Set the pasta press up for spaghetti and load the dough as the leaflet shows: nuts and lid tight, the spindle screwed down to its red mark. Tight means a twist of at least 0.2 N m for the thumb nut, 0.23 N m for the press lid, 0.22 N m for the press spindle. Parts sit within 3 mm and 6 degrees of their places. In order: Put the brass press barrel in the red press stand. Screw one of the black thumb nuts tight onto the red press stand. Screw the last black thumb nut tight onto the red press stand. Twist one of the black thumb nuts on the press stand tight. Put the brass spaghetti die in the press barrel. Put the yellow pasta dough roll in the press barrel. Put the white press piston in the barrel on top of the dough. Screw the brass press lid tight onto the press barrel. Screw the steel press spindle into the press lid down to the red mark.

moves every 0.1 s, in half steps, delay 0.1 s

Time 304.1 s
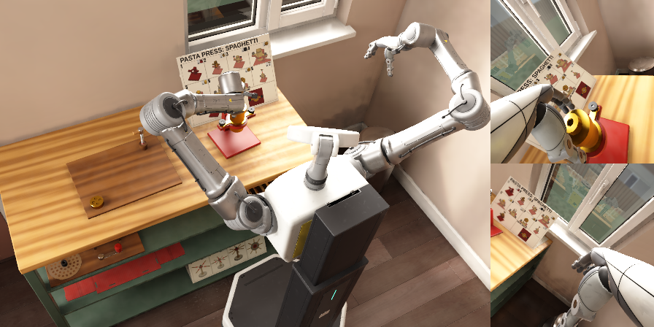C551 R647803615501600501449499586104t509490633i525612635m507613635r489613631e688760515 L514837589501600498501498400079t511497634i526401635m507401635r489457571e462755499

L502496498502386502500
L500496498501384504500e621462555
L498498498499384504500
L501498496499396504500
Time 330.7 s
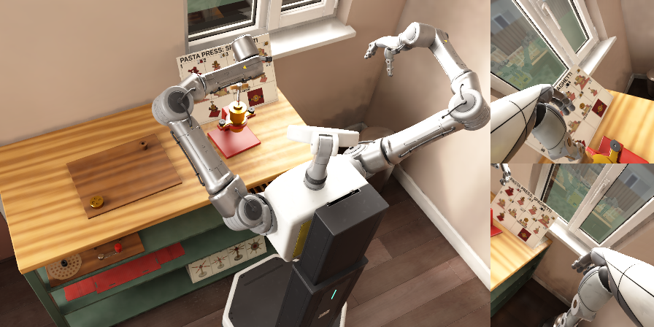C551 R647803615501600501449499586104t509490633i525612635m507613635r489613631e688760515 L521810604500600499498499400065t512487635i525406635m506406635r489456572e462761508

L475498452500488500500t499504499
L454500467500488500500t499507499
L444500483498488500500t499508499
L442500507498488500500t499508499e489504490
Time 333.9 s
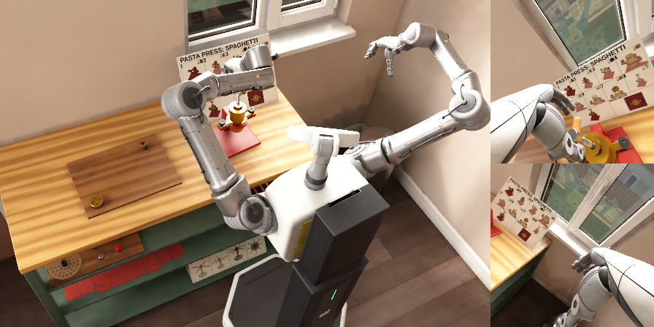C551 R648803615501600501450499586104t509490633i525612635m507613635r489613631e688760515 L510812593501600500567500426069t512492634i525406635m506406635r489456572e470752504

L451500519500488500500
L468500536500488500500t500497500
L488500543500488500500t501496500
L510500540500488502500t501495500
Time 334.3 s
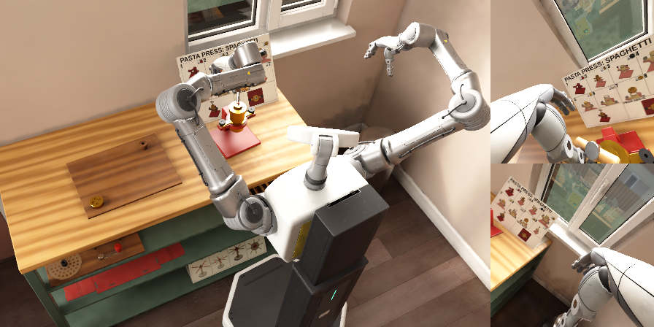C551 R647803615501600501449499586104t509490633i525612635m507613635r489613631e688760515 L501813596501600499574499432075t511497633i525406635m506406635r489456572e468754505

L525500532502490502500t501494501e545498537
L524498518502492500500t501495501
L512496504
hold
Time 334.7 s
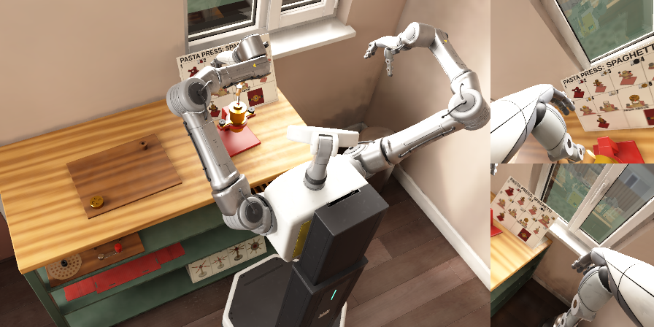C551 R647803615501600501449499586104t509490633i525612635m507613635r489613631e688760515 L503813603501600499578499438067t512490634i525406635m506406635r489456572e475754511

L501498496t500502500
Lt500503500
Lt499503500
L505498497t499504499
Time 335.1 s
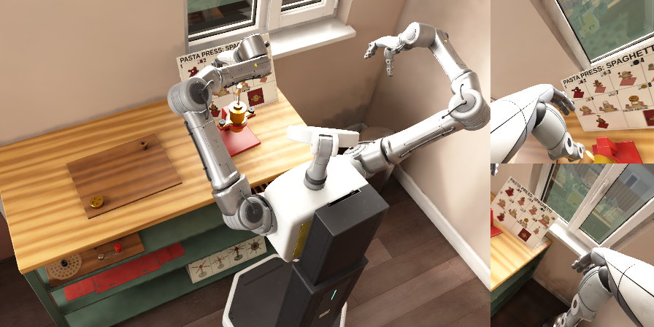C551 R647803615501600501449499586104t509490633i525612635m507613635r489613631e688760515 L504813603501600499579499438066t512489634i525406635m506406635r489456572e475754512

L524498491500494500500
L541498484500488500500t499505499
L541498468500488500500t499506500
L528500452500488500500t499506500
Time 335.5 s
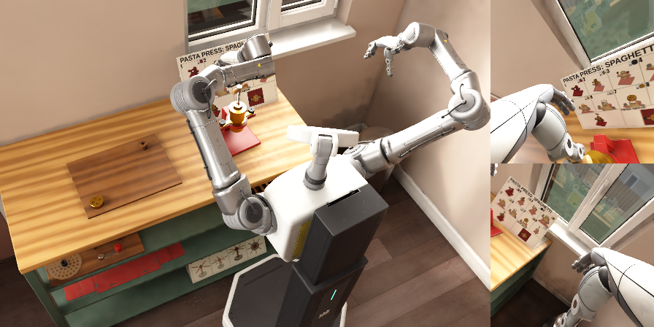C551 R647803615501600501449499586104t509490633i525612635m507613635r489613631e688760515 L508813602501600499581499441066t512489634i525406635m506406635r489456572e478753513

L503500440500486500500t499507500
L480498442500486500500
L460500456498486500500
L447500476498488500500e481498481
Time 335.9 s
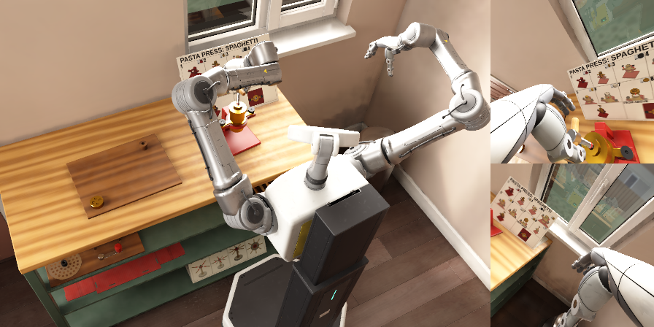C551 R647803615501600501450499586104t509490633i525612635m507613635r489613631e688759515 L509813591501600500587499451073t511495634i525406635m506406635r489456572e476749507

L445500502498488500500t500499500
L454498521500488500500t501497500
L472500536500488500500t501495501
L493500545500486502500t501493501
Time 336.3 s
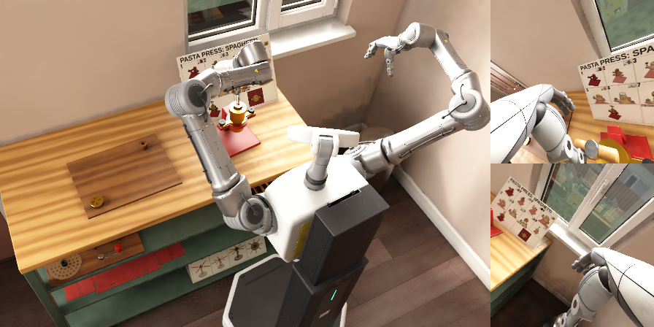C551 R647803615501600501449499586104t509490633i525612635m507613635r489613631e688760515 L499813592501600500591498459076t511498633i525406635m506406635r489456572e475751508

L518500543502486502500t501492501
L542502533502486500500t501494500
L551500508502486500500
L551498481502486500500
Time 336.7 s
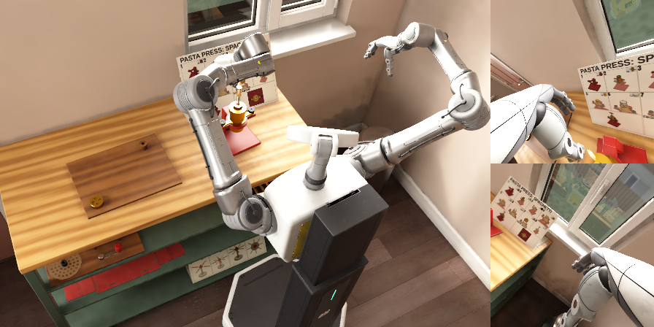C551 R647803615501600501449499586104t509490633i525612635m507613635r489613631e688760515 L501814599501600499594499467066t512488634i525406635m506406635r489456572e481753514

L540498460502486500500t499504500
L522498447500488500500t499506500e515478484
L497498441498488500500t499507500
L480498444498488500500t499507499
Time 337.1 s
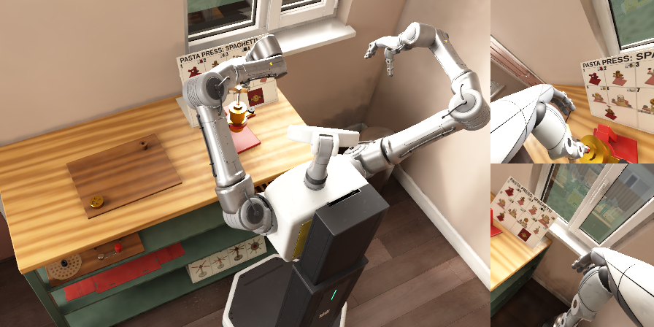C551 R647803615501600501449499586104t509490633i525612635m507613635r489613631e688759515 L510814592501600500597499477066t512489634i525406635m506406635r489456572e485748512

L475500462500492500500
L482500483500496500500t500501500
L506500501498498500500
L525498510
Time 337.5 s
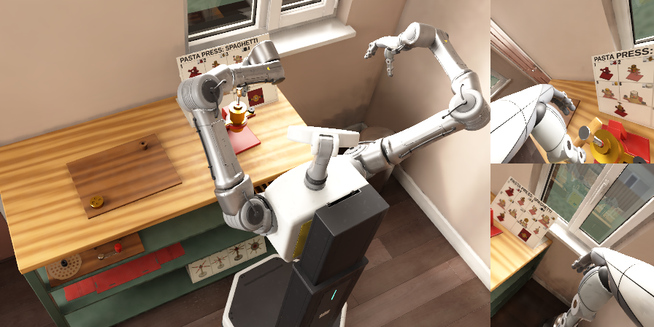C551 R647803615501600501450499586104t509490633i525612635m507613635r489613631e688759515 L506814586501600501598499482073t511496633i525406635m506406635r489456572e483747509

L532496517t500497500
L528492518
L521494507
L512496498t500499500
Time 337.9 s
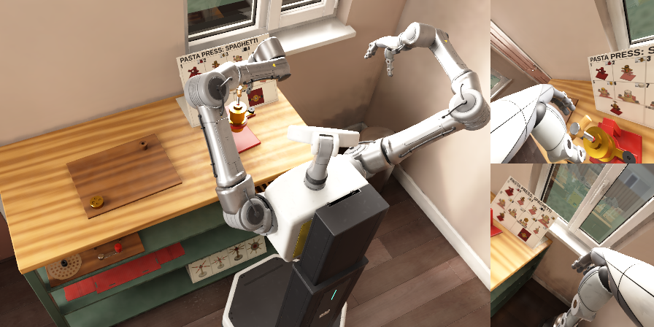C551 R648803615501600501449499586104t509490633i525612635m507613635r489613631e688760515 L512814589501600499599499483071t511493634i525406635m506406635r489456572e488748513

L505496495
L503498494
hold
hold
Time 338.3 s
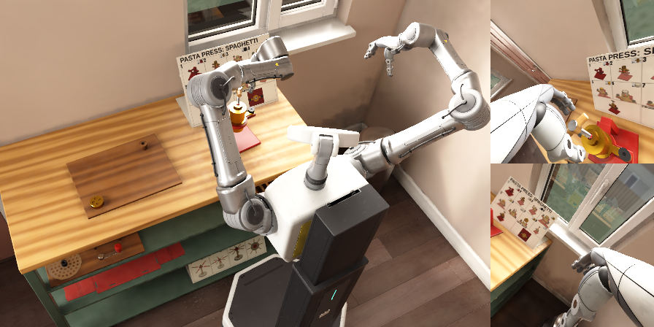C551 R647803615501600501449499586104t509490633i525612635m507613635r489613631e688759515 L514813589501600500599499483070t512492634i525406635m506406635r489456572e489748513

L498498498
hold
Lt500497500i500503500m500502500
Lt501494500i500506500m500505500
hold
Lt501495500i500505500m500505500
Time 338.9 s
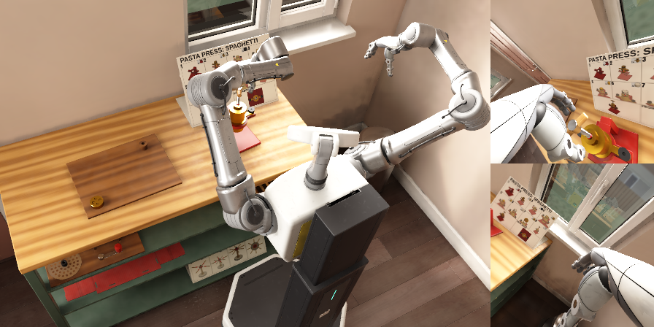C551 R647803615501600501449499586104t509490633i525612635m507613635r489613631e688759515 L514813589501600500599499483065t512490634i525409635m506408635r489456572e489748513

Lt501496500i500505500m500505500
Lt501496500i500505500m500505500
Lt501496500i500504500m500505500
Lt501496500i500504500m500505500
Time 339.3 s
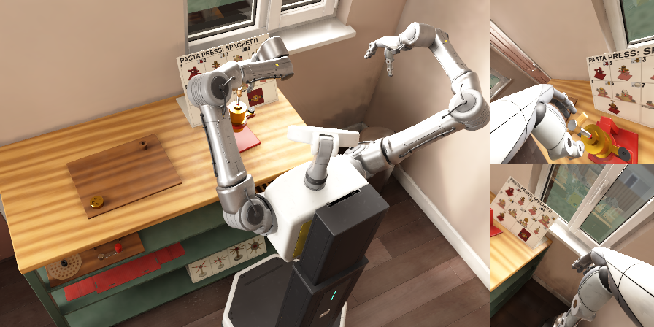C551 R647803615501600501449499586104t509490633i525612635m507613635r489613631e688759515 L514813589501600500599499483052t513484634i525416635m506415635r489456572e489748513

Li500504500m500505500
Lt500497500i500504500m500505500
Lt500497500i500504500m500505500
Lt501497500i500504500m500505500
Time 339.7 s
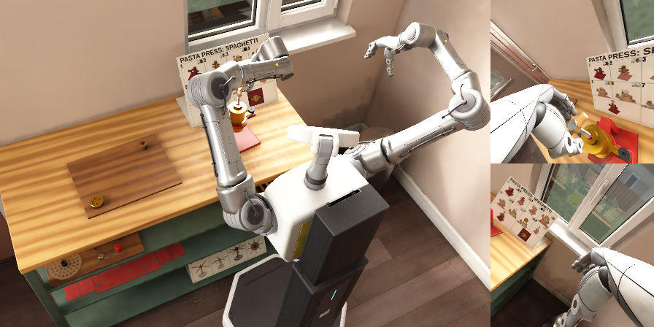C551 R647803615501600501449499586104t509490633i525612635m507613635r489613631e688759515 L514813589501600500599499483043t514480634i525421635m506421635r489456572e489748513

Lt500497500i500504500m500505500
Lt500497500i500504500m500505500
Lt500497500i500504500m500505500
Lt501497500i500504500m500505500
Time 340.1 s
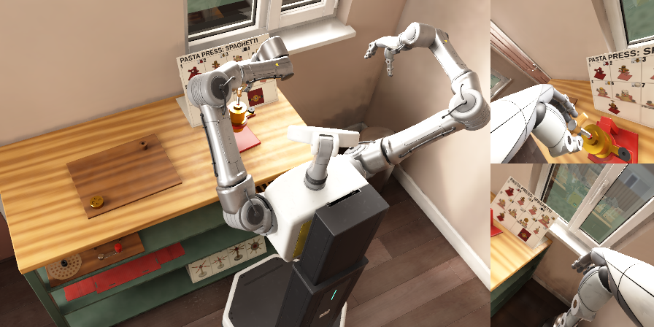C551 R647803615501600501449499586104t509490633i525612635m507613635r489613631e688759515 L514813589501600500599499483033t514476634i525426635m506428635r489456572e489748513

Lt500497500i500504500m501505500
Lt500497500i500504500m501505500
Lt500497501i500504501m501500500
Lt501496500i500504500m500499499
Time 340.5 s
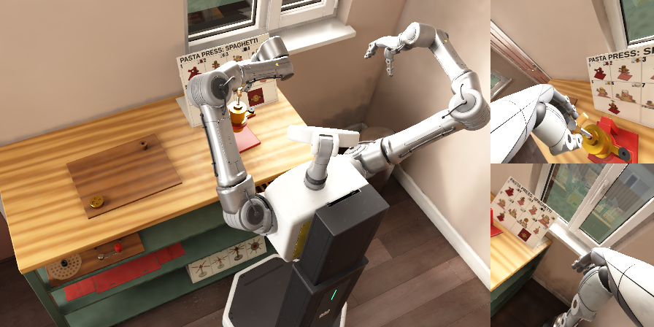C551 R647803615501600501449499586104t509490633i525612635m507613635r489613631e688759515 L514813589501600500599499483025t515473634i525431635m507433636r489456572e489748513

Lt501496501i500499500
Lt501495500i500499499
Lt501495500
Lt501494500
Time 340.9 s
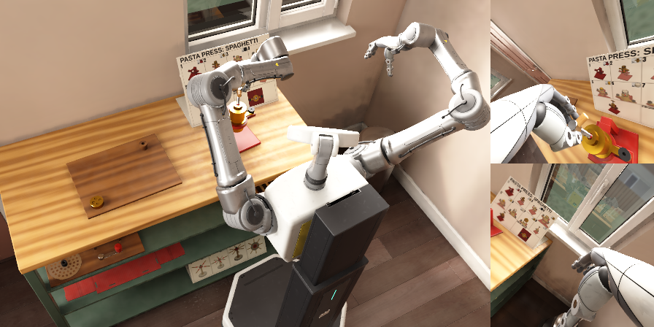C551 R647803615501600501449499586104t509490633i525612635m507613635r489613631e688760515 L514813589501600500599499483021t515468635i525431636m507431635r489456572e489748513

Lt501495500
Lt500495498i500503499m499503499r500500499
Lt501486495i499508498m499507498r500500497
Lt502477491i498512496m499512495
L499498496500504500500t502476491r500500497
L499498496500522500500t502476491i498512497r500500497
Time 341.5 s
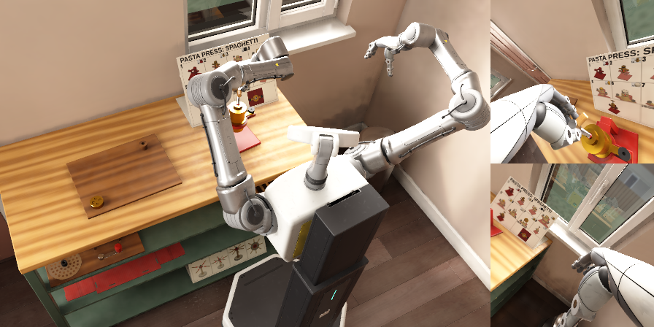C551 R647803615501600501449499586104t509490633i525612635m507613635r489613631e688759515 L514813589501600499598499482015t516464634i525432635m506433634r489456569e489748513

L498498498500542500500t502476491r500500497
L498498498500562498500t502476491i499512496r500500497e446506472
L498498498502576498500t502476491r500499497
L499500496502582498500t502476491r500499497
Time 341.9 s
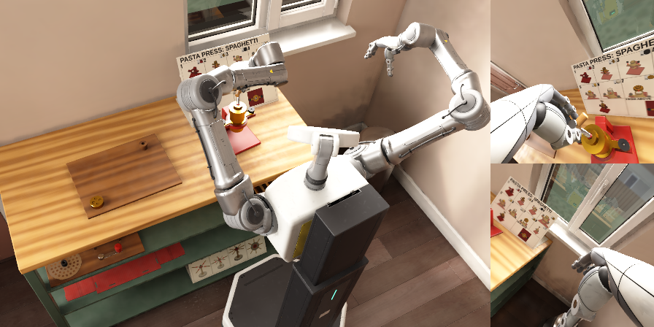C551 R647803615501600501449499586104t509490633i525612635m507613635r489613631e688760515 L514813589501600499586499450015t516464634i525433635m506434634r489456565e482748509

L498498498500582500500t502476490r500499497
L498498500500582500500t501476490r500499497e424534468
L498498500500582498500t501476490
L498498498500582498500t501475491m500508497r500499499
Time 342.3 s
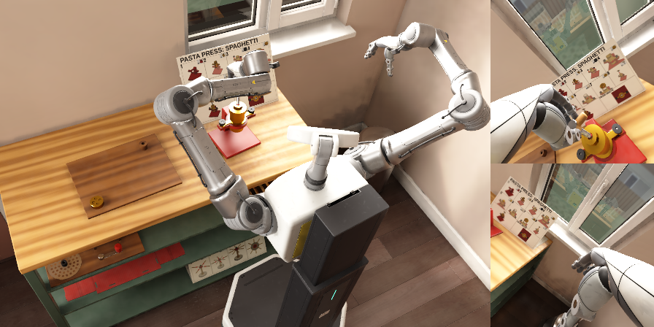C551 R647803615501600501449499586104t509490633i525612635m507613635r489613631e688760515 L514813590499600499543499410015t516465634i525432635m506435634r489455561e466754502

L498498498500580498500t501475491r500499499
L498498500500568498500t501475491m500507497e452538485
L500498500501552496500t501475491i499514496
L502498500500530498500t501475491i499514496m500504498
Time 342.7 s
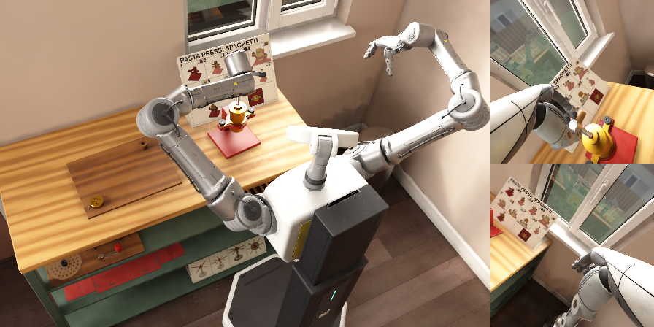C551 R647803615501600501449499586104t509490633i525612635m507613635r489613631e689760515 L514813590499600499490499401016t516465634i524429635m506437634r489454560e452763497

L502500498500514498500t501475490
Lt501475490
L502500500t500475491
L502500500500506500500t500475491
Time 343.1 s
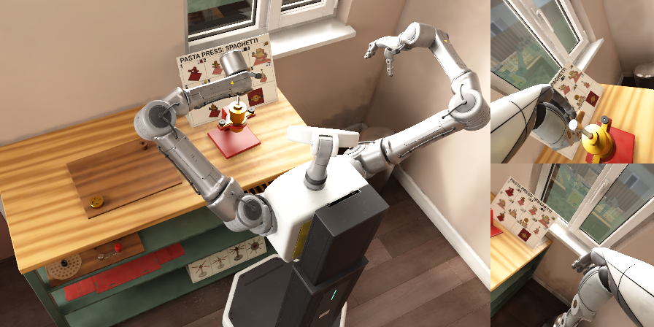C551 R647803615501600501449499586104t509490633i525612635m507613635r489613631e689760515 L514813590500600499486499401016t516465634i523429636m506437634r489454560e451764497

Lt500475490
Lt500482494i501511497m500503499
L502498500t500495499i500503500m500501500
Lt500501500i500499500m500499500
L502498500
L500496498500500500500i500499500m500499500
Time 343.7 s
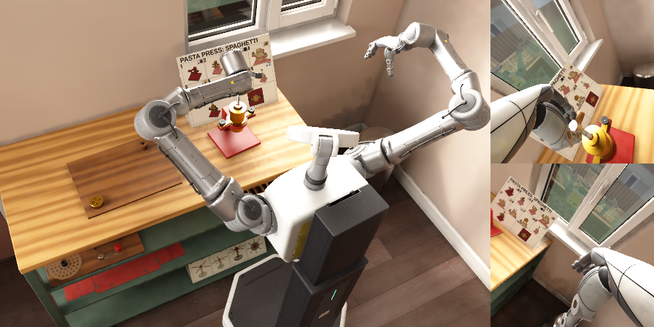C551 R647803615501600501450499586104t509490633i525612635m507613635r489613631e689760515 L515813590500600499485499401020t515468634i522427636m506436634r489454560e451764497

L499494496500484500500t500499500i500499500m500499500
L499492496500470500500t500501499i500497500m500496500
L500484498500462500500t499506499i501494499m500491500r500501504
L502472498500464500500t498511499i502491500m501488501r500503507e534466503
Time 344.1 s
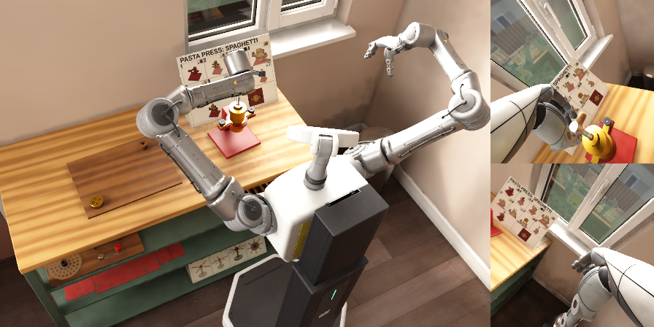C551 R647803615501600501450499586104t509490633i525612635m507613635r489613631e688760515 L514812590500600499500499400024t515469634i523425636m506433634r489454560e453762497

L501460496500478500500t498512500i502490500m501487501r500503507
L497452493t499509500i502492500m501489501r500501506
L480450487i501496500r500500504
L463450480i501500500r500500503
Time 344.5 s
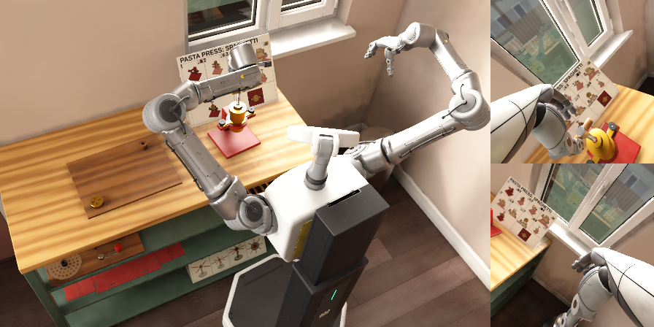C551 R647803615501600501450499586104t509490633i525612635m507613635r489613631e688760515 L513802589500600499513499401051t513482634i525413636m507416635r489456569e457756495

L446450472r500500502
L438454466i500502500
L446464470e480498459
L461478478
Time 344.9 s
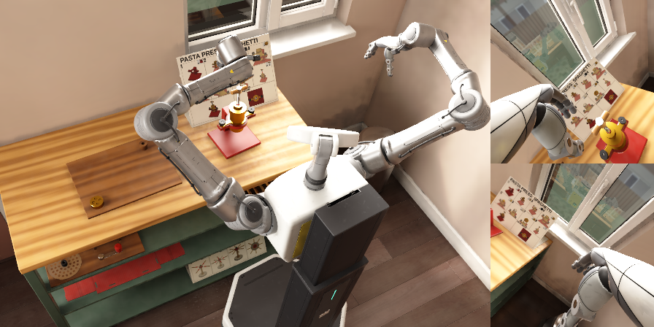C551 R647803615501600501449499586104t509490633i525612635m507613635r489613631e688760515 L503794584501600499513499401052t513483634i526415636m507416635r489456571e453756488

L480488487
L493496495
hold
hold
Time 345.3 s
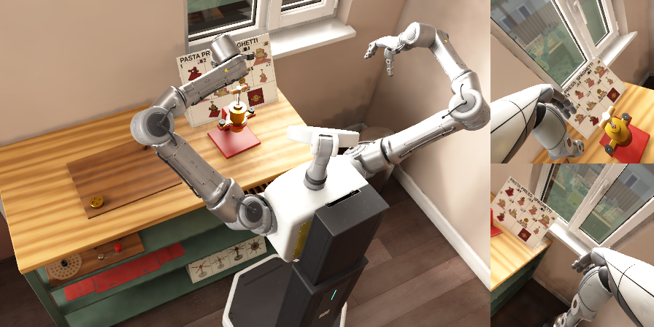C551 R647803615501600501449499586104t509490633i525612635m507613635r489613631e689760515 L499792583500600499513499401052t513483634i525415636m507416635r489456571e451756484

hold
hold
hold
hold
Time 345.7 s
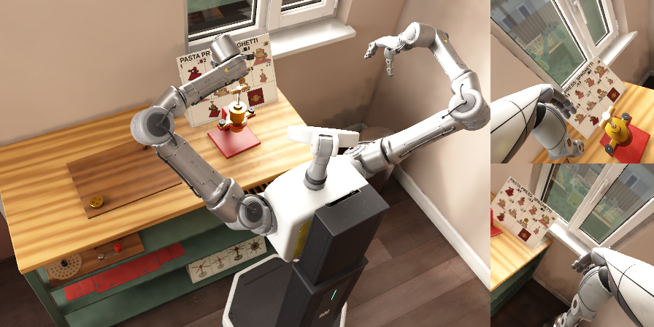C551 R647803615501600501449499586104t509490633i525612635m507613635r489613631e689760515 L499792582500600499513499401052t513483634i525415636m507416635r489456571e451756484

hold
hold
hold
hold
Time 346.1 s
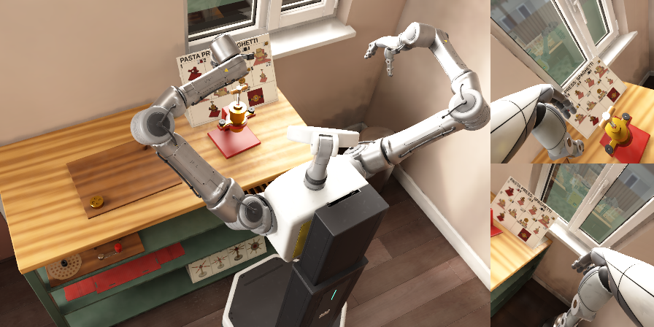C551 R647803615501600501449499586104t509490633i525612635m507613635r489613631e689760515 L499792582500600499513499401052t513483634i525415636m507416635r489456571e451756484

done
